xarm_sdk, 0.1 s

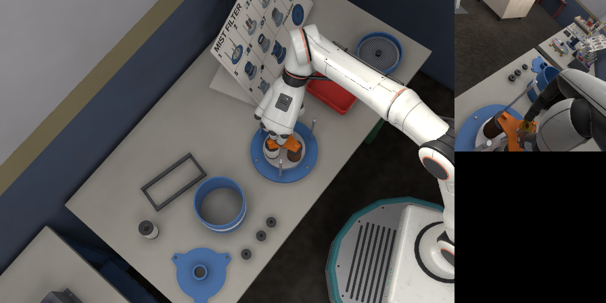R 574 -171 1013, 2 1 -100, 20 98 2, 8, tips 21 46 176, 23 86 178, 9 63 89, -15 60 79, -31 59 72. Camera 474 298 2308, 18 -27 -95, -95 -29 -9
arm.set_servo_cartesian([574.3, -171.4, 1012.8, 179.1, 1.1, 168.5])
arm.set_gripper_position(50)
arm.move_thumb(21.4, 45.7, 176.2)
arm.move_index(22.6, 86.5, 178.1)
arm.move_middle(9.4, 63.4, 89.3)
arm.move_ring(-14.7, 60.4, 79.4)
arm.move_little(-31.2, 59.3, 72.3)

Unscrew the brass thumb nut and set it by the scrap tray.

arm.set_servo_cartesian([574.5, -172.2, 1015.9, 179.0, 1.1, 168.5])
arm.set_gripper_position(0)
arm.move_thumb(22.2, 58.5, 173.0)
arm.move_index(24.6, 72.0, 173.8)
arm.move_middle(9.3, 63.6, 89.4)
arm.move_ring(-14.3, 60.2, 79.3)
arm.move_little(-30.5, 59.2, 72.5)
